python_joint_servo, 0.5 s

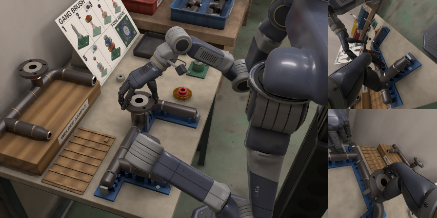R joints 10 21 -36 107 22 -80 -5, 460 -1 124, 4 11 -99, 77 62 10, 94, tips 14 -6 125, 21 104 125, 4 102 126, -13 98 123, -28 97 106. L joints 92 22 -81 114 62 -95 -87, 378 200 94, 34 0 -94, 0 100 0, 46, tips 15 -17 124, 23 -77 125, 6 -78 125, -10 -40 65, -21 -39 59. Torso joints 632. Base. Camera 145 749 880, 21 -69 -69, -95 -32 2
right.servo_j([0.175, 0.360, -0.624, 1.859, 0.377, -1.402, -0.081])
right.gripper.move(0.094)
right.move_thumb(0.014, -0.006, 0.125)
right.move_index(0.021, 0.104, 0.125)
right.move_middle(0.004, 0.102, 0.126)
right.move_ring(-0.013, 0.098, 0.123)
right.move_little(-0.028, 0.097, 0.106)
left.servo_j([1.599, 0.387, -1.410, 1.994, 1.079, -1.654, -1.512])
left.gripper.move(0.046)
left.move_thumb(0.015, -0.017, 0.124)
left.move_index(0.023, -0.077, 0.125)
left.move_middle(0.006, -0.078, 0.125)
left.move_ring(-0.010, -0.040, 0.065)
left.move_little(-0.021, -0.039, 0.059)
torso.move(0.632)
base.move(0.000, 0.000, 0.000)

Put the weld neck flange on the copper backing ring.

right.servo_j([0.181, 0.342, -0.625, 1.850, 0.372, -1.381, -0.097])
right.gripper.move(0.079)
right.move_thumb(0.013, 0.025, 0.127)
right.move_index(0.018, 0.086, 0.129)
right.move_middle(0.006, 0.088, 0.126)
right.move_ring(-0.012, 0.093, 0.123)
right.move_little(-0.028, 0.099, 0.105)
left.servo_j([1.598, 0.387, -1.410, 1.993, 1.079, -1.653, -1.511])
left.gripper.move(0.045)
left.move_thumb(0.015, -0.016, 0.124)
left.move_ring(-0.010, -0.040, 0.066)
left.move_little(-0.021, -0.039, 0.060)
